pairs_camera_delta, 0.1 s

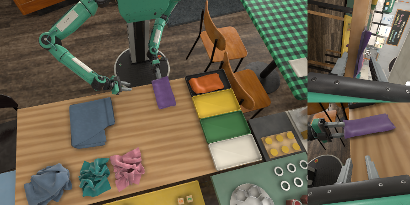R -162 -101 1361, 78 6 63, 24 89 -39, 30. L 39 -172 1492, 24 93 -27, 6 -29 -95, 50. Base. Camera 1293, 3 -41 -91

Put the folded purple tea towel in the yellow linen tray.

R: position x=+0 y=+0 z=+0 | L: position x=+5 y=+12 z=-4 rotation rx=+0.5 ry=-0.5 rz=+0.2 | base forward=+0 left=+0 turn_left=+0.0
